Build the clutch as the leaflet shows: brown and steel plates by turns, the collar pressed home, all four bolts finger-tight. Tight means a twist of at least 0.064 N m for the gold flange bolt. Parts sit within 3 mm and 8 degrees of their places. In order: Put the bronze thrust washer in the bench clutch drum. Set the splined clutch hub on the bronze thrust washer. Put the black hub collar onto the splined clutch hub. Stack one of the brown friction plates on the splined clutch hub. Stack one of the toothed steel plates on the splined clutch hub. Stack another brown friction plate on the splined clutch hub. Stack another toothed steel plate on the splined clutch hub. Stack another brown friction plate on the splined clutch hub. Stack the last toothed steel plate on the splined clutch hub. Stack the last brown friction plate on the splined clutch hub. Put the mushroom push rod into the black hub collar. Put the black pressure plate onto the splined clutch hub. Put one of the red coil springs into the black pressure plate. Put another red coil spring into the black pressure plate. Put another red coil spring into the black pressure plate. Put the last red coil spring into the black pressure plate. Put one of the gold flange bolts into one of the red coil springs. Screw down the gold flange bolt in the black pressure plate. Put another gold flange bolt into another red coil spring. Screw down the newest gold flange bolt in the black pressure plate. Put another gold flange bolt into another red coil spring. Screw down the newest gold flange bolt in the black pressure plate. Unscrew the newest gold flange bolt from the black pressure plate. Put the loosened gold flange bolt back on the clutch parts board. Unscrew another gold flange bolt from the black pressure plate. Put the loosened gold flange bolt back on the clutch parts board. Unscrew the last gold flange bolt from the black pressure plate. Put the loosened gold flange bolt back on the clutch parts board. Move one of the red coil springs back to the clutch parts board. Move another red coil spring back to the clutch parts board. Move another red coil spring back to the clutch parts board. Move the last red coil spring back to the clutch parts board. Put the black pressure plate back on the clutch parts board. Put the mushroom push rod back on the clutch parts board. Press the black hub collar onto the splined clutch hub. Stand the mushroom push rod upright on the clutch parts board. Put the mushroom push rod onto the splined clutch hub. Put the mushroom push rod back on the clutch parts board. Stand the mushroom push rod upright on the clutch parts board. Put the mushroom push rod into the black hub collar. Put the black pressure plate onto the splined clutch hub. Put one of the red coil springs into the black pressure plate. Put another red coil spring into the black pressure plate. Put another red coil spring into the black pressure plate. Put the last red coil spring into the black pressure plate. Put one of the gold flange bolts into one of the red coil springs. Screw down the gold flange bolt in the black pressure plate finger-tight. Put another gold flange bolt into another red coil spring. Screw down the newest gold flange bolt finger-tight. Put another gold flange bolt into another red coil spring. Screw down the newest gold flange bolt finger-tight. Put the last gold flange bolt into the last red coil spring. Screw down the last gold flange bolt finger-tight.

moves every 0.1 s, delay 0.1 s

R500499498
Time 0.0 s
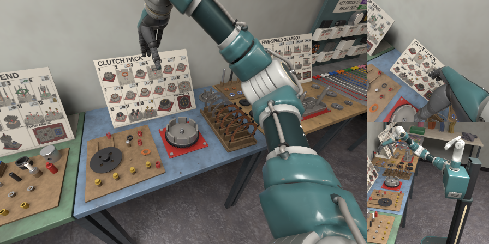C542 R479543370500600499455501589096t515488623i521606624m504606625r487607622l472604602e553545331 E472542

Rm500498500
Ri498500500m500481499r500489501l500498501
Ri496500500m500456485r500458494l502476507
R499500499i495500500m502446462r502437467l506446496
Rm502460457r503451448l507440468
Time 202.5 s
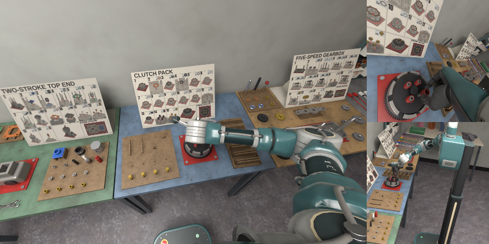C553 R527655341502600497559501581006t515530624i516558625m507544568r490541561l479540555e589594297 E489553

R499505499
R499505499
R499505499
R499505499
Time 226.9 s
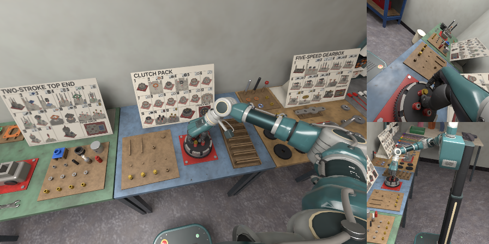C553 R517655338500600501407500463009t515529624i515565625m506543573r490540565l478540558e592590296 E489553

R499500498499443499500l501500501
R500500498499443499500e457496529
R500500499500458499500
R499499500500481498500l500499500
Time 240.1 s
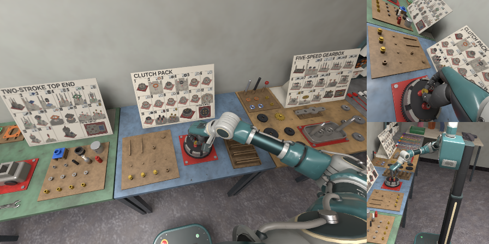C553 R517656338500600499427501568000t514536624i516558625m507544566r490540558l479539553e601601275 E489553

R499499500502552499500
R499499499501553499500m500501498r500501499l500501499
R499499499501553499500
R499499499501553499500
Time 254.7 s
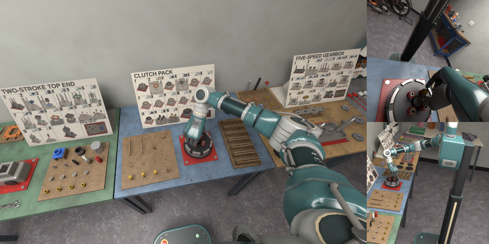C553 R518656338499600500469500405010t515529624i515564625m506543574r490540566l479539559e577592306 E489553

hold
R500500499
hold
hold
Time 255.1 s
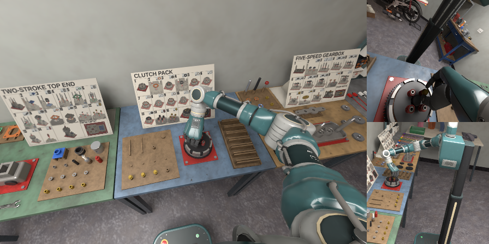C553 R518656338500600500471500404010t515529624i515564625m506543574r490540566l479539559e575592307 E489553

R499499499500501500500t500505500i501495500
R499499499500503500500
R499500499500505500500t500505500i501494500
R499500499500508500500t500505500i500495500e505498499
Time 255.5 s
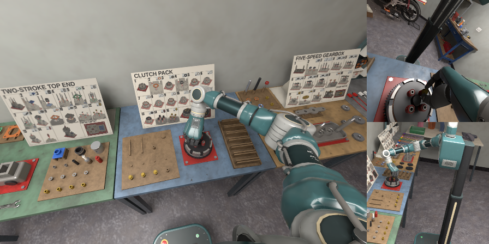C553 R518656338500600500468500405003t515534625i516560626m506543574r490540566l479539559e576592306 E489553

R499500499500517500500t500501500i500499500
R499500499500529500500t500504498i500495498
R500500498501543500500t501509497i501491497m500500497r500500498l500500498
R500500498501553501500t502512496i502489496r500500497l501500497
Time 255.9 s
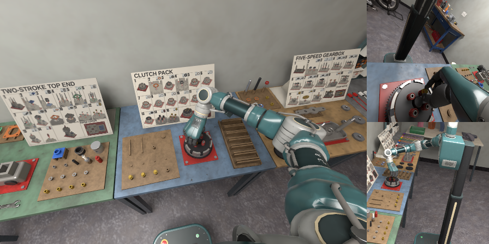C553 R518656338501600500432501427001t514535624i516558625m506544573r490540565l478539559e585593301 E489553

R500500499501557501500m500500497e541497468
R500500499501556501500i502489496m500500497r500500497l501501497
R500500498501551501500m500500497r500500497
R500500498501546501500m500500497r500500497l500500498
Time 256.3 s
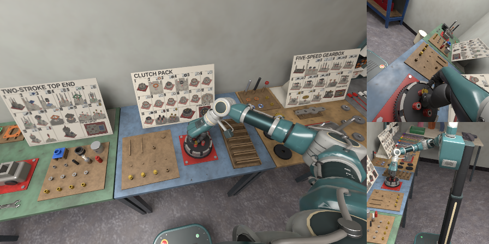C553 R518656338501600500400501490000t514535624i516558625m506544570r491540562l479540555e597591291 E489553

R499499498501537501500m500500497r500500497l500500498
R499499498500520501500
R499499499500506500500m500500497r500501498l500501498
hold
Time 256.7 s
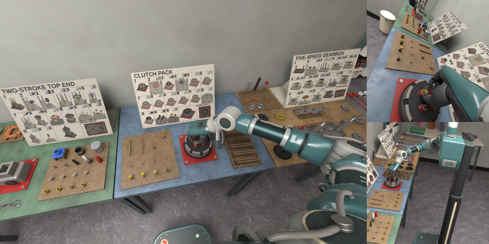C553 R517656338500600500405500533000t514535624i516558625m506544566r491540558l479540553e603590284 E489553

Rm500500497r499501498
hold
Rt504512497m500501498r499501499l500501499
R500499498
R501499498
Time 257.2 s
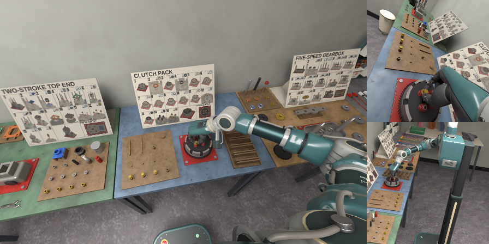C553 R517656338500600500405500532000t514535624i516558625m506544563r490541557l478541552e603590284 E489553

Rt503511496r500502499
hold
hold
R500499498500498499500t502506498i501493498
R500499498500492499500t500501500i500499500r500499500
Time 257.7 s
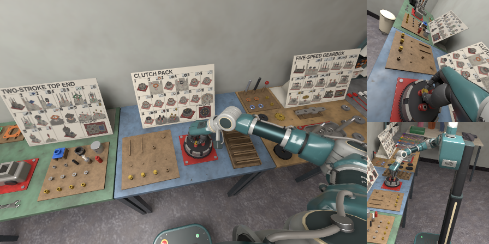C553 R518656338500600500405500532001t515536624i516558625m506545563r490543556l478542551e604590283 E489553

R500499498500477499500t500499500i500501500
R499499499500463500500t500498500
R499499499500454500500t500497500i500501499
R499499499500448500500t500497500i500501499
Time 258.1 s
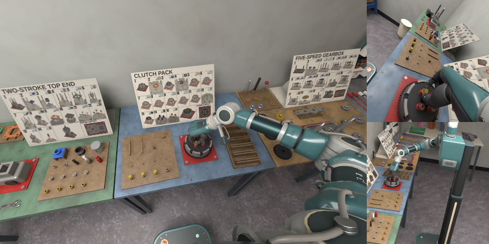C553 R518656338500600500400500493004t515534624i516561626m506545563r490542556l478542551e598591290 E489553

R499499499499445499500t500496500i500503499
R498500499499443499500
R498500500500456499500i499502500m500499505r500498503l500498504
R499500500500478499500m500499506r500499506l500499503
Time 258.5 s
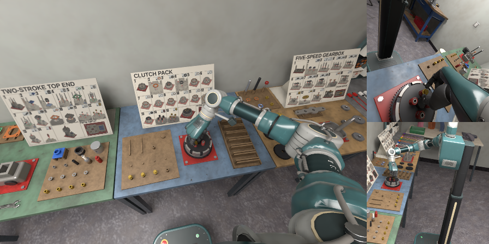C553 R518656338500600500436500423009t514530624i516564625m506545563r490542556l478542551e583593302 E489553

Rr500499505l501498506
Rl501499504
Rm500498504r500500502l501499504
Rt500504500i500496500m500500506r500500504l500500503
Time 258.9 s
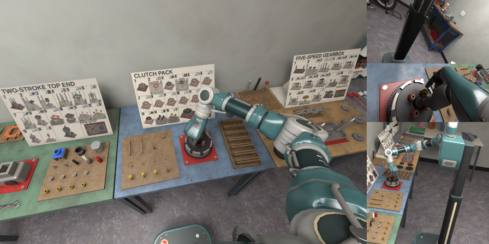C553 R518656338500600500444500417009t515530624i515565625m506544568r490540562l479539557e581593303 E489553

R499499499500502500500
R499499499500504500500i500496500
R499500498500505500500t500503500i500496500
R499500498501512500500t500503500i500496500
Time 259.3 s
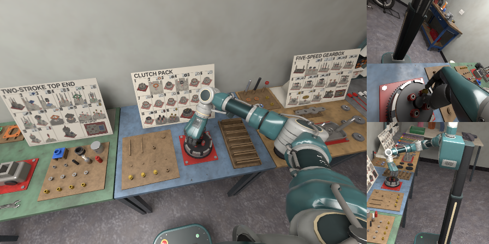C553 R518656338500600500441500419003t515534624i515561625m506544574r490540566l478539560e582593302 E489553

R500499499501524500500t500499500i500496500
R500500499501536500500t501502499
R500500499500548500500t502509497i502492497m500500498r500500498l500500498e534497474
R500500500501553501500t502516495i502486494m500500497r500500497l501500497
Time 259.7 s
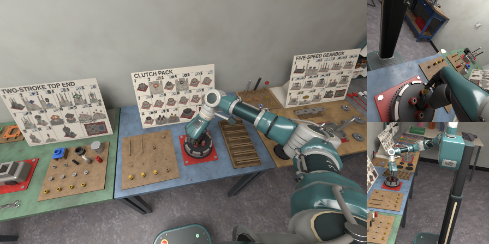C553 R518656338501600500414501450002t514534624i516558626m506544574r490540566l479539560e593593294 E489553

R500500500501551501500t502517494i503484493m500500497r500500497
R500500499501546501500t502515495m500500497r500500497l501501497
R500500500501538501500m500500497r500500497
R500500500501531500500m500500497l500500498
